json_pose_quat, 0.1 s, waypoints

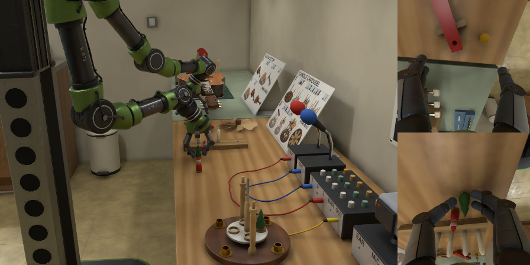R 439 85 28, 0 15 -99, -100 2 0, 25, tips 0 -22 145, 12 21 146, -12 21 146. L 442 593 50, 0 0 -100, -100 0 0, 126, tips 0 75 145, 12 -74 147, -12 -74 147. Base. Camera 355 -1336 576, 6 95 -31, 100 -7 -2
{"right": {"position": [0.439, 0.085, 0.028], "rotation": [0.055, -0.699, 0.711, 0.055], "gripper": 0.025, "thumb": [0.000, -0.022, 0.145], "index": [0.012, 0.021, 0.146], "middle": [-0.012, 0.021, 0.146]}, "left": {"position": [0.442, 0.593, 0.050], "rotation": [0.001, 0.707, -0.707, 0.000], "gripper": 0.126, "thumb": [0.000, 0.075, 0.145], "index": [0.012, -0.074, 0.147], "middle": [-0.012, -0.074, 0.147]}, "base": [0.000, 0.000, 0.000]}

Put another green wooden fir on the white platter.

{"right": {"position": [0.439, 0.085, 0.024], "rotation": [0.056, -0.699, 0.711, 0.055], "gripper": 0.020, "thumb": [0.000, -0.019, 0.144], "index": [0.012, 0.018, 0.146], "middle": [-0.012, 0.019, 0.146]}, "base": [0.000, 0.000, 0.001]}
